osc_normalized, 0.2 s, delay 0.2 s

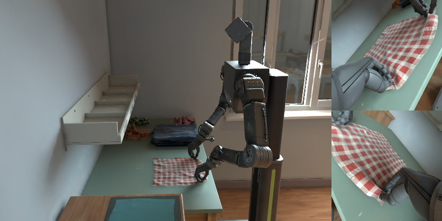R 289 -158 12, 0 0 -100, 93 37 0, 0, tips 13 26 104, 17 38 104, 4 37 105, -10 38 102, -23 40 92. L 268 97 11, 0 0 -100, -94 34 0, 0, tips 14 -36 102, 18 -45 103, 3 -48 103, -10 -46 102, -23 -47 92. Base. Camera 453 1501 867, 0 -95 -31, -100 0 -2

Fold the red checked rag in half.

[0.007, 0.003, 0.019, 0.000, 0.000, 0.000, 0.99, 0.000, 0.000, 0.000, 0.000, 0.000, 0.000, 0.000, 0.000, 0.000, 0.000, 0.000, 0.000, 0.000, 0.000, 0.000, 0.001, 0.000, 0.018, 0.000, 0.000, 0.000, 0.99, 0.000, 0.000, 0.000, 0.000, 0.000, 0.000, 0.000, 0.000, 0.000, 0.000, 0.000, 0.000, 0.000, 0.000, 0.000, 0.000, 0.000, 0.000]
